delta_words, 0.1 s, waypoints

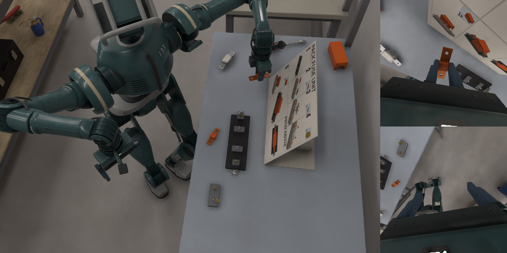R -292 1059 496, 0 100 0, -76 0 -65, 110. L 179 1238 955, 0 100 0, 19 0 -98, 24. Base. Camera 1392, -7 86 51, 100 8 0

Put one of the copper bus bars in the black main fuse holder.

R near 1 tipaway 0 L near 1 tipaway 0 close 24 B515441547
